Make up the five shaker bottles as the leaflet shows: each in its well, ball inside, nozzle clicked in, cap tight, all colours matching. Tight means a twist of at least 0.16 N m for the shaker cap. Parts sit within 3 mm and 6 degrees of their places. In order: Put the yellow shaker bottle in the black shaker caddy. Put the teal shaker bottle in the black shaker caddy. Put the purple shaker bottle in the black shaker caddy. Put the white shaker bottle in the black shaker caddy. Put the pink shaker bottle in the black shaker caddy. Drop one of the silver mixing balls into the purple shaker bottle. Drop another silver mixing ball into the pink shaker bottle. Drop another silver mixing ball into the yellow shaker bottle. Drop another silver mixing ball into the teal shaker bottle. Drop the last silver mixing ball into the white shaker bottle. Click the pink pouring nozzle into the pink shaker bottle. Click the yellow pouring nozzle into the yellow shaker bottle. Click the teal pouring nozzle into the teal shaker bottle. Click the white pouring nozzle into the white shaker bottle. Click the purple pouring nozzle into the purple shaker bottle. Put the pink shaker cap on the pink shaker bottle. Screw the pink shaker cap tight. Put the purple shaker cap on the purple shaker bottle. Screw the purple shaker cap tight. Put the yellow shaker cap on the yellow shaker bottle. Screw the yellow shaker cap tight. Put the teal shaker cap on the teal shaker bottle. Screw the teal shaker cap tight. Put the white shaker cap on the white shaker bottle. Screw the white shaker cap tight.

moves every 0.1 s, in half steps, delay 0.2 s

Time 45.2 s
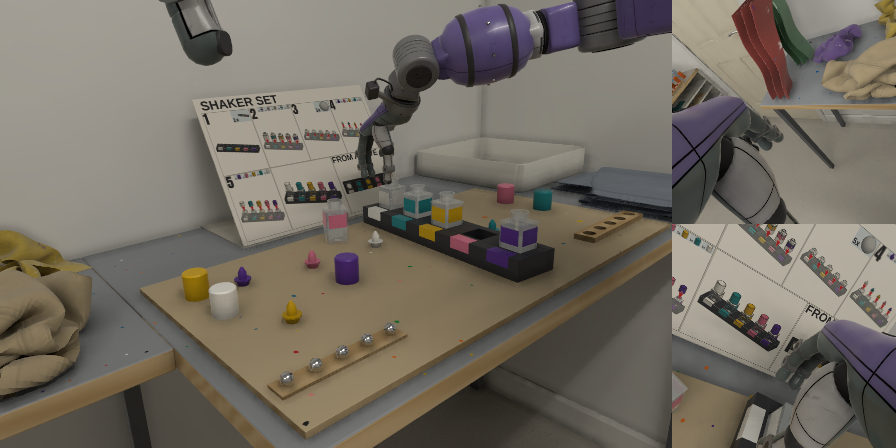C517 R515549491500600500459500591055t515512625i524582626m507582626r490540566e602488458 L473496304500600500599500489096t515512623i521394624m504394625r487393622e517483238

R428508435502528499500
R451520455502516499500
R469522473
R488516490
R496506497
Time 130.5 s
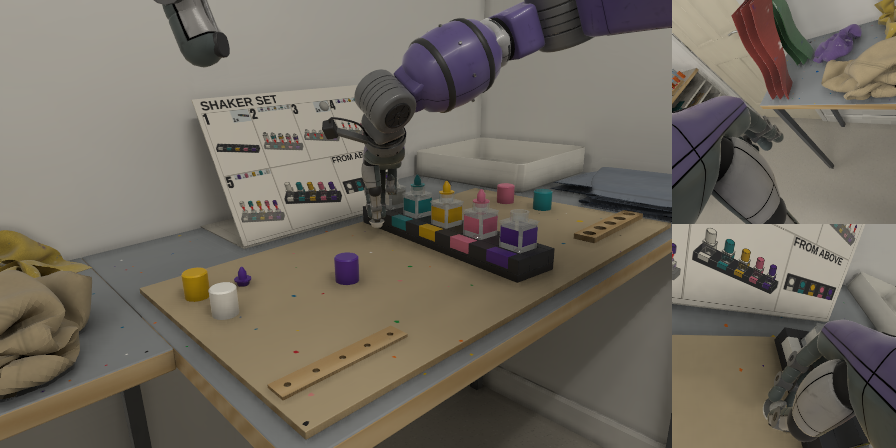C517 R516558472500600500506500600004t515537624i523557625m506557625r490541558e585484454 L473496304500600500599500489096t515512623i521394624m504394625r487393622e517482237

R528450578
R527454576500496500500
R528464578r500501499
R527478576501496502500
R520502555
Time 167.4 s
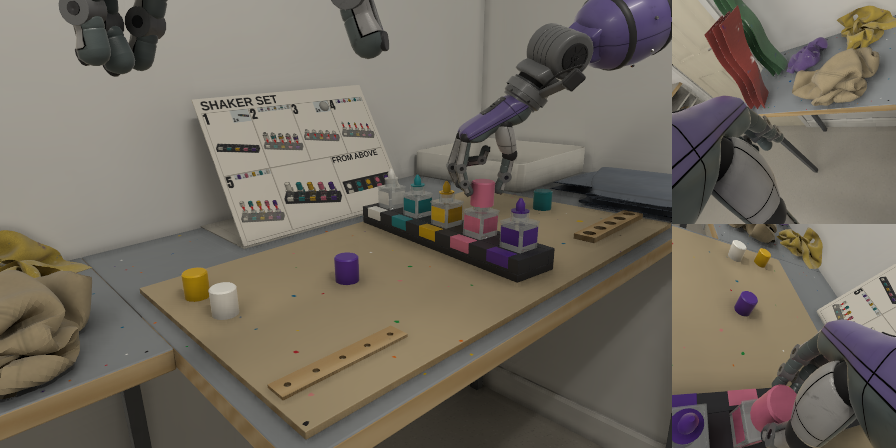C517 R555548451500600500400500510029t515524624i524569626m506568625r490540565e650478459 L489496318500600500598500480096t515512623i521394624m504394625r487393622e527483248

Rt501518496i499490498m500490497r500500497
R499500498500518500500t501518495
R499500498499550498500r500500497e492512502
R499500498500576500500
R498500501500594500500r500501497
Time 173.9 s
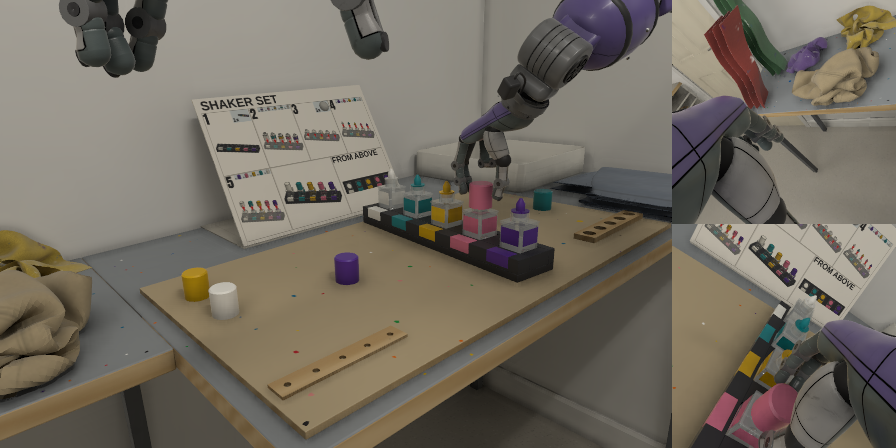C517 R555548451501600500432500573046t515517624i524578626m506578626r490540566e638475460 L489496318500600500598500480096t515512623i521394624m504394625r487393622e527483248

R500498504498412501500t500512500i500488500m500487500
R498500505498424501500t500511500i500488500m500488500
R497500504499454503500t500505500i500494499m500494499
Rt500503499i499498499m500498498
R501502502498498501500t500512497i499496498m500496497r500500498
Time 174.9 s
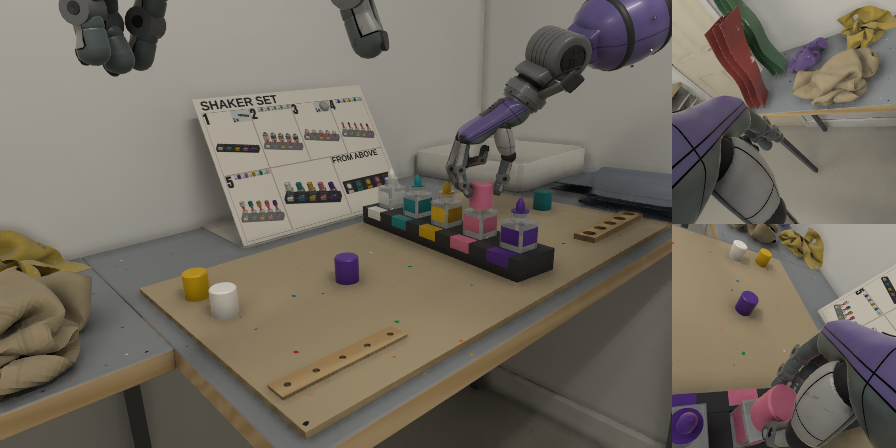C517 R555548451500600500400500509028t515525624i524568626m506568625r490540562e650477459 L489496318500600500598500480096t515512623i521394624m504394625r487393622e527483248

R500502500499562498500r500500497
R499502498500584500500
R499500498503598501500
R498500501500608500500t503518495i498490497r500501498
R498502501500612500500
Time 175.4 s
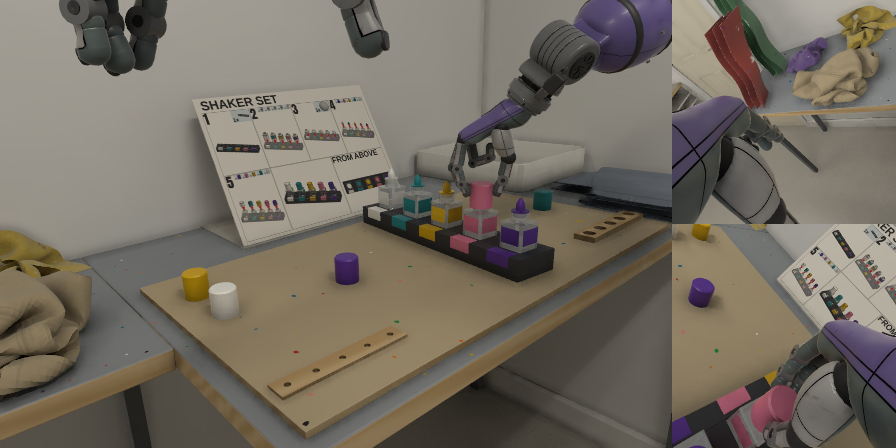C517 R555549451500600500415501553028t514525624i524568626m506568626r490540558e647479460 L489496318500600500598500480096t515512623i521394624m504394625r487393622e527483248

R499502498502610499500
R499502498502612499500r500501499
R500502500501612497500e392504480
R502502499501612497500e406496477
R501502497501612497500e406474469
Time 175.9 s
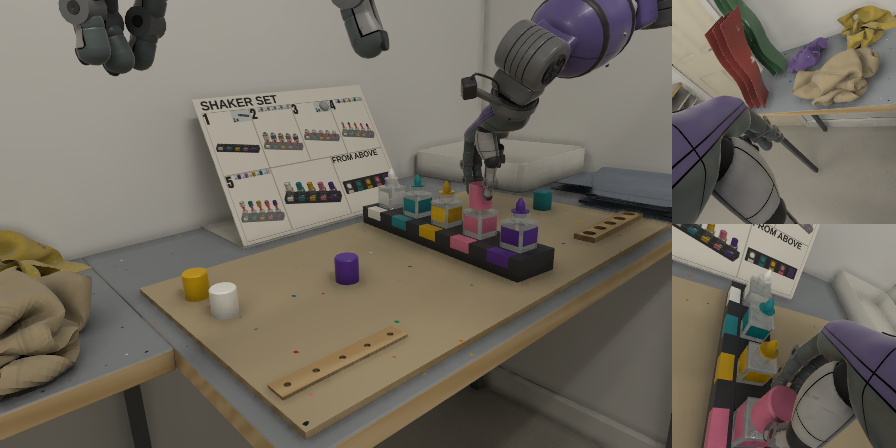C517 R555549451499600500507500600028t514524624i524567625m506567625r490542556e618480459 L489496318500600500598500480096t515512623i521394624m504394625r487393622e526483248

R501502497499612498500e419464467
R500500500499612498500e437478471
R499500498499614498500e446486473
R497500499500612500500
R497500499500612500500t504519495r500501499e477514489
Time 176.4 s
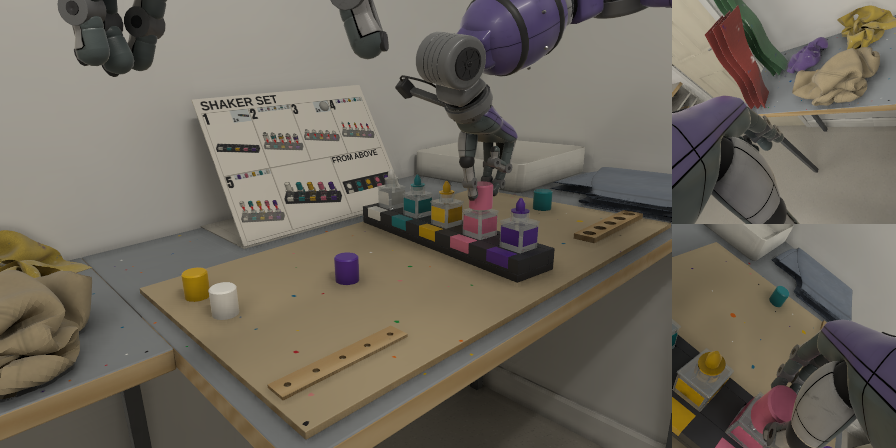C517 R555549451500600500588500548028t514524624i524567625m506567625r490542556e599475452 L489496318500600499598500480096t515512623i521394624m504394625r487393622e527483248

R500502500500612500500
R500500500500610500500
R501500502500612500500
R501500502498610501500e534514519
R501500502501612502500
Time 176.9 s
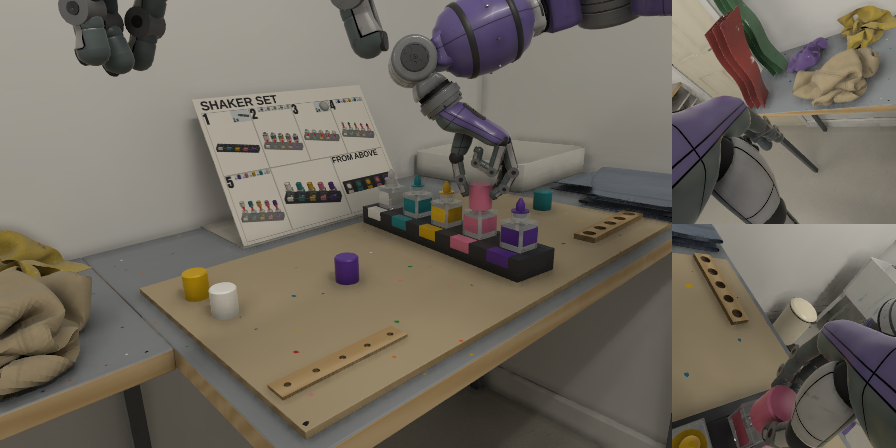C517 R555549451500600500588500452028t515524624i524567625m506567625r490543555e599480452 L489496318500600500598500480096t515512623i521394624m504394625r487393622e527483248

R501500502501612502500
R501502502500610500500
R499502503498612501500
R501502502499612503500
R501500502501614502500
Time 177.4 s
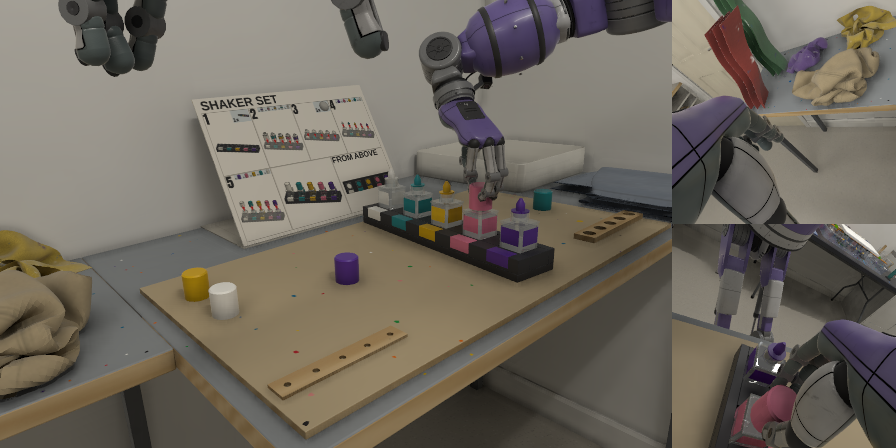C517 R554549451501600500508500400028t515524624i524567625m506567625r490543555e615481458 L489496318500600500598500480096t515512623i521394624m504394625r487393622e527483248

R503500501501610502500t502512498i499494499m500495499
R503502501501612502500t500502500i500499500m500499500
R502500499499592503500t500499500i500501500m500501500e581486497
R502500499499552503500t500498500i500501500m500501500
Rt501498500i500502500m500502500
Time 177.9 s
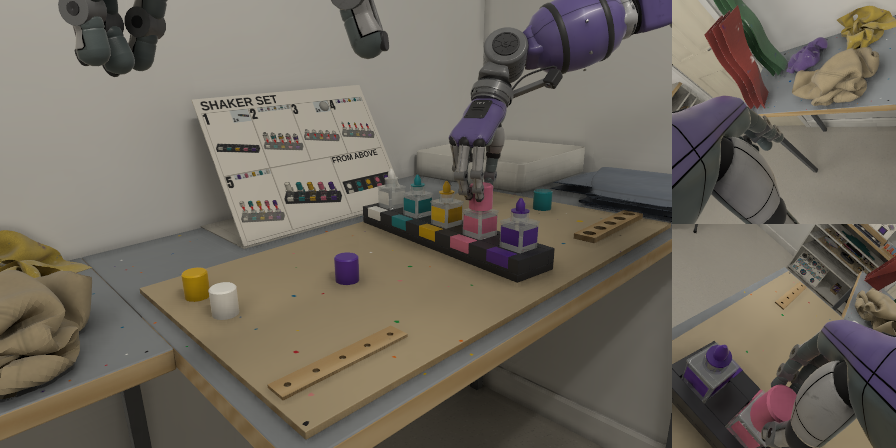C517 R555549451501600500422501437031t515523624i524569626m506568626r490543555e641479461 L489496318500600500598500480096t515512623i521394624m504394625r487393622e527483248

R499502498501502502500t501498500i500503500m500502500
Rt500493500i500508500m500509499r500499503
Rt500495500i499507500m500507500r500497506
Rm500505500r500497507
Rt500499500m500501500r500498506
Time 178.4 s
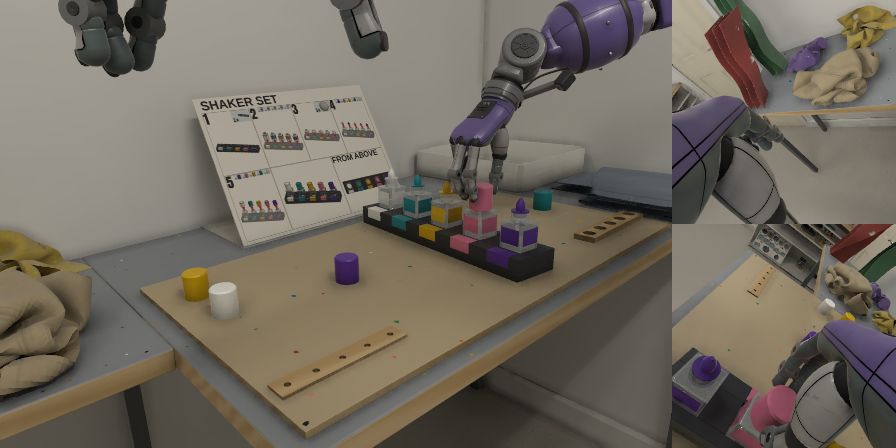C517 R555549451500600500418500443041t515518624i524575626m506575625r490542557e643479460 L489496318500600500598500480096t515512623i521394624m504394625r487393622e527483248

R501500502502482499500r500500505
R501500502502442499500
R500500500500408500500
R497502499499392498500
R497502499499386498500
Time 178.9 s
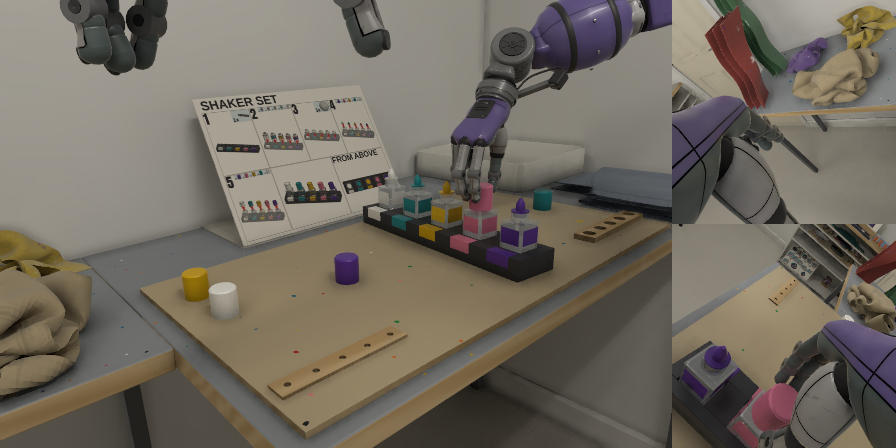C517 R555549451500600501442501418046t515516624i523577626m506577625r490540566e635480461 L489496318500600500598500480096t515512623i521394624m504394625r487393622e527483248

R498500496500386500500e394504484
R499500498500388500500
R500498500502386499500
R499498498501388497500
R499500498501388497500e427490469
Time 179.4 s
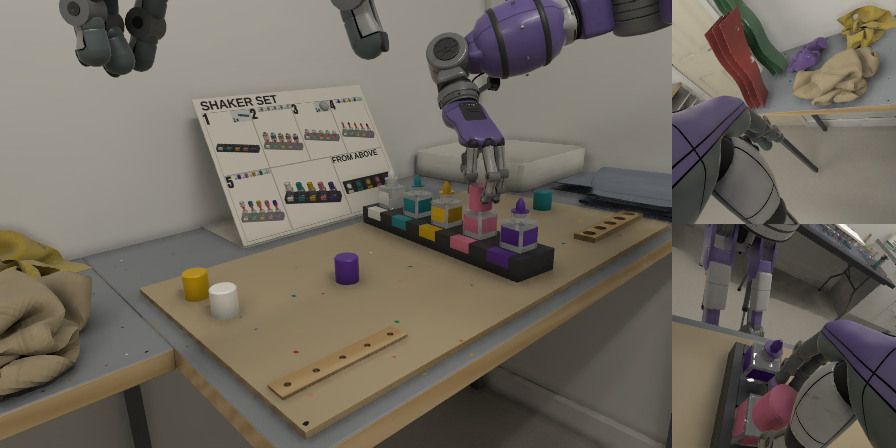C517 R555549451499600500538500407046t515516624i523577626m506577625r490540566e610482457 L489496318500600500598500480096t515512623i521394624m504394625r487393622e527483248

R500500500504390498500
R501498502502386499500
R500500500502388499500
R498500501502388499500
R498500501502390499500e501470497
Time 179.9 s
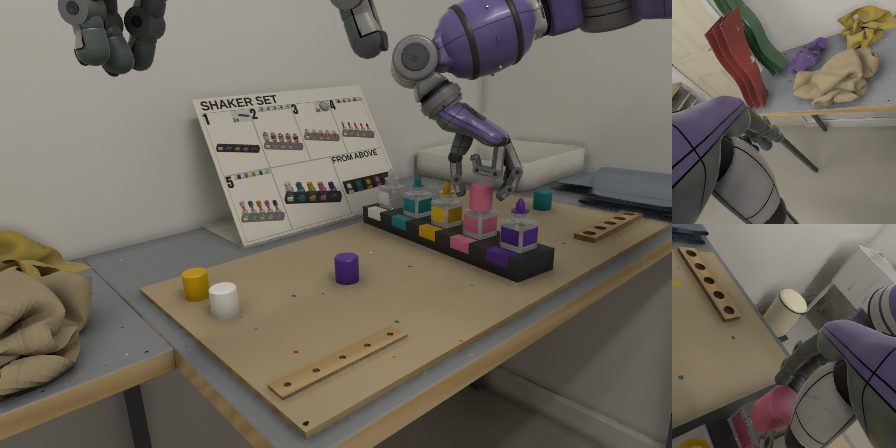C517 R555549451500600499596500472046t515516624i523577626m506577625r490540566e599480452 L489496318500600500598500480096t515512623i521394624m504394625r487393622e527483248

R500500500502388499500
R502500499500388500500
R503500501500390500500
R501498502500390500500
R500500500500388500500e560478522
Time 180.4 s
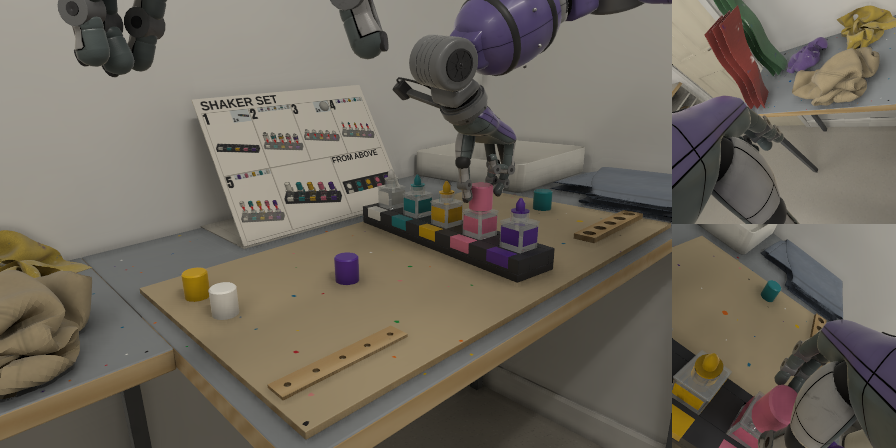C517 R555549451500600500569500573046t515516624i523577626m506577625r490540566e602473453 L489496318500600500598500480096t515512623i521394624m504394625r487393622e527483248

R502500499500390500500
R502500499500390500500e594506527
R500498500498392501500e610524528
R501500502498390501500
R501500502498390501500e624536512
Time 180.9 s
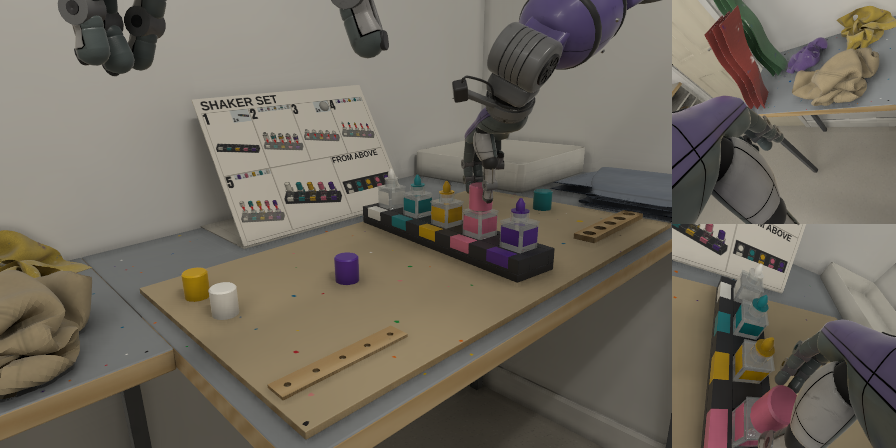C517 R555549451501600500485500599046t515516624i523577626m506577625r490540566e617470458 L489495318500600500598500480096t515512623i521394624m504394625r487393622e527483248

R501500502499390503500
R502500504501394502500t500505500i500495500m500495500
R500500504498406501500t500510500i500489500m500490500
R499500503498416501500t500512500i500487500m500488500
R497500504499438503500t500502500i500498500m500499500
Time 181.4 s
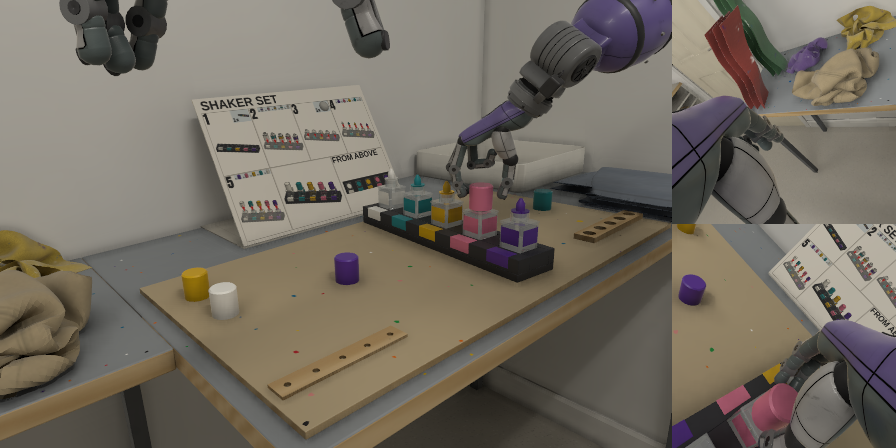C517 R555549451501600501407501537037t515520624i524573626m506572626r490540566e647478460 L489496318500600500598500480096t515512623i521394624m504394625r487393622e527483248

R498498505499468503500t500504499i500499499m500500499
Rt500512497i499496498m500497498r500500497
R501500502t501517496i499492498m500492497
Rt500509498i499495499m500495498r500500497
Rt500511498i499492499m500492498r500500497
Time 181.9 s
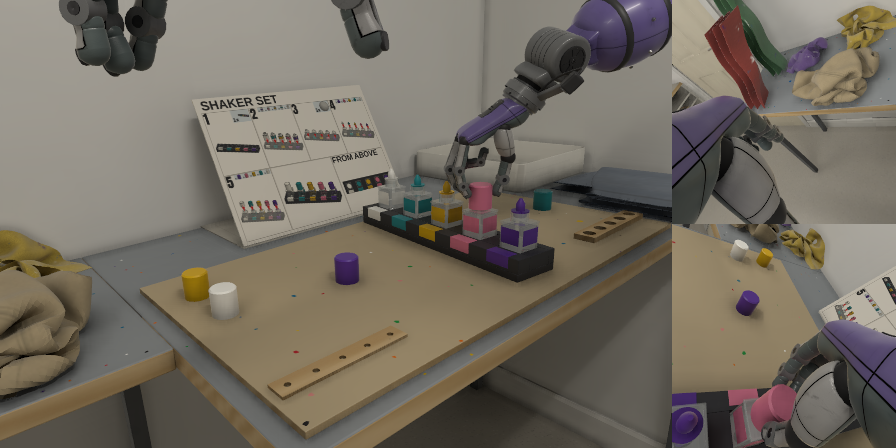C517 R555549451500600500400500509029t516525624i524569625m506570625r490540563e650478459 L489496318500600500598500480096t515512623i521394624m504394625r487393622e527483248

Ri499492498m500493498
R500500500500508500500t500512497r500500497
R501502497499536498500e496512500
R501502497499566498500i500494499r500501497
R500502500500586500500t501514497
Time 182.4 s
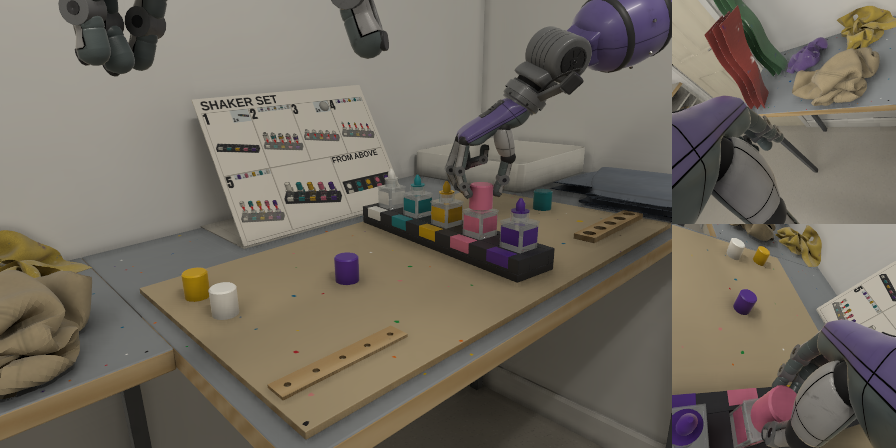C517 R555549451500600500402500519029t515524624i523568625m506568625r490540559e650479459 L489496318500600500598500480096t515512623i521394624m504394625r487393622e527483248

R498502501500596500500t502515496i499493498m500493498r500501498
R500502500500604500500t503517496i498492498m500491498r500501498
R500502500502604499500t503518495m500491497
R500502500502606499500r500501499
R500502500501606497500t503518495e392498489
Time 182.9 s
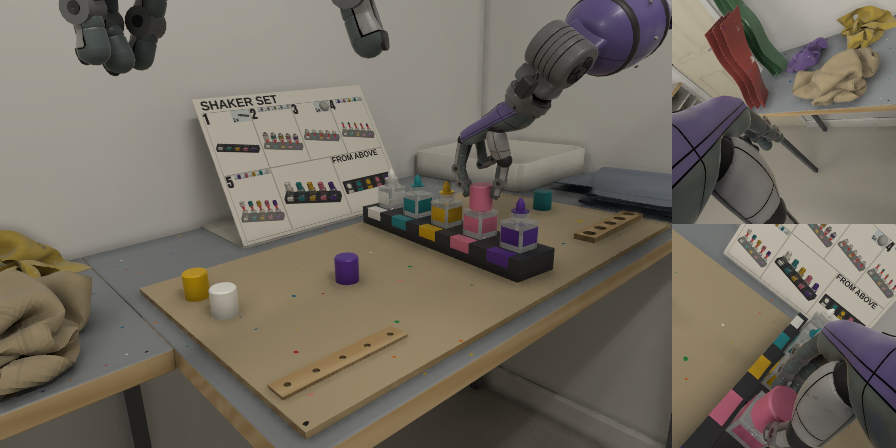C517 R555549451500600499449501586029t514525624i524568625m506568625r490542556e634480461 L489496318500600500598500480096t515512623i521394624m504394625r487393622e527483248

R500502500501604497500
R502502499501606497500e407500479
R501504497499604498500e411484473
R502502499499604498500e420468470
R500502500501606497500e429468469
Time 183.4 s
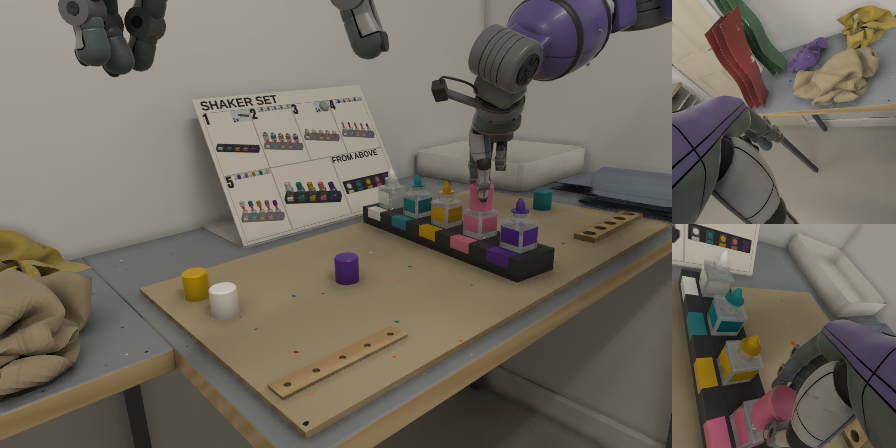C517 R555549451499600500529501596028t515525624i524568625m507568625r490543556e615480458 L489496318500600499598500480096t515512623i521394624m504394625r487393622e527483248

R498502501501604497500
R498502501499596498500e461494479
R498502501500580500500
R498502501500568500500e482504491
R500502500500564500500
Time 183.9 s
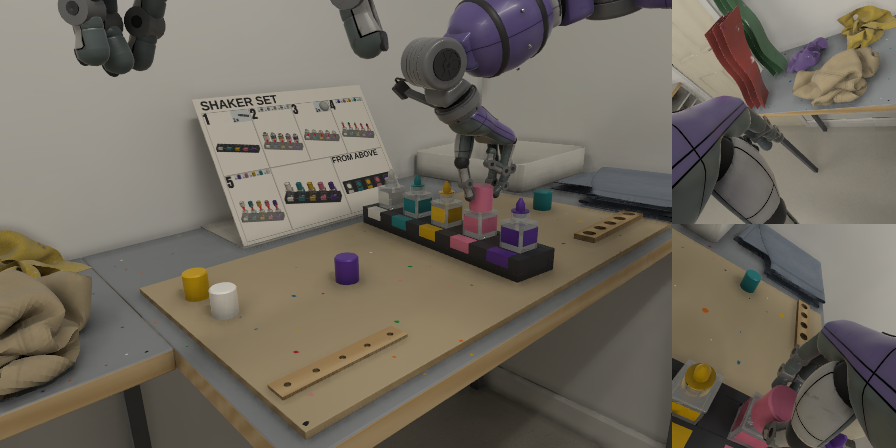C517 R555549451500600500595500531028t515525624i524568625m507568625r490543556e598475451 L489495318499600500598500480096t515512623i521394624m504394625r487393622e527483248

R500502500500564500500t504518495
R500502500500564500500
R500502500498564501500
R500502500498566501500t508518495
R500502500500556500500
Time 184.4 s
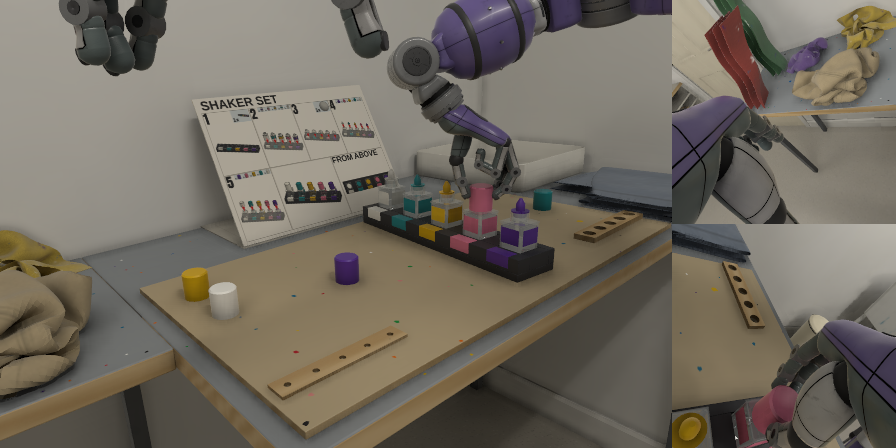C517 R555549451501600500597499475028t511525624i524567625m507569625r490543556e597479451 L489496318500600500598500480096t515512623i521394624m504394625r487393622e527483248

R500500500500494500500t511518496i498492498m499490497
hold
hold
hold
hold
